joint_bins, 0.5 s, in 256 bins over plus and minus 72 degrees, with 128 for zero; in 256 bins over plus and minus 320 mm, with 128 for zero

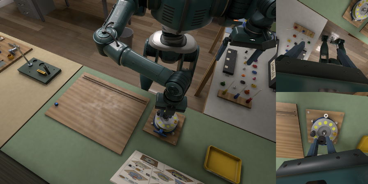R joints 81 11 -89 79 -99 88 -114, 485 -1 106, 0 0 -100, -4 100 0, 26. L joints 98 65 -72 139 -68 103 -102, 279 222 276, 0 0 -100, 0 -100 0, 110. Torso joints 405. Base. Camera 802 -73 681, -58 -10 -81, -19 98 2

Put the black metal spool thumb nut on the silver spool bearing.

127 126 127 129 127 127 120 34 128 128 128 128 128 128 128 255 128 128 128 128
